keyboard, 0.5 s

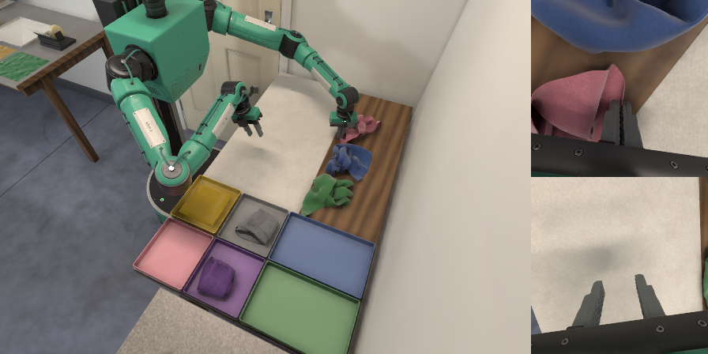R -41 877 906, 33 94 -2, 86 -31 -40, 40. L 337 1000 1018, 4 100 0, -100 4 5, 2. Base. Camera 1013, 0 79 61, 100 0 0

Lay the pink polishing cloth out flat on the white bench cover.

L> d1 r33 w6 k1 e1 l2 z2
